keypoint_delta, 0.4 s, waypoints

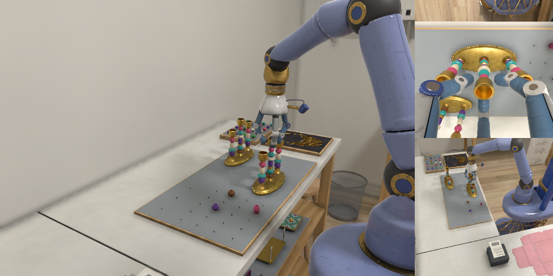R 201 352 980, 0 100 0, -89 0 -46, 35, tips 0 -25 147, 22 13 147, -22 12 146. Base. Camera 1330, 0 33 94, 100 0 0

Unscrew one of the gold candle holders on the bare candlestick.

R500500500506499451494499550t500499500i500501500m500499500 B500500500
